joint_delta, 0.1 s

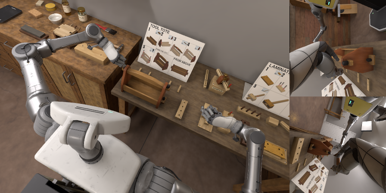R joints 5 71 17 114 143 -65 -130, 534 -342 1095, 76 59 -27, -59 80 9, 18, tips 15 27 134, 16 74 135, 7 47 80, -11 43 71. L joints 62 75 -58 95 -41 62 56, 599 204 1083, 52 -43 -73, 64 77 0, 18, tips 15 -27 135, 17 -74 135, 7 -47 80, -11 -43 71. Torso joints 689. Base. Camera -14 -158 1815, 52 16 -84, 43 -90 10

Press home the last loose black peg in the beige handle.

R500500500500500500500499t500500500i500500500m500500500r500500499 L501498500487502509493499t500500500i500501500m500500500r500500500 B500500500
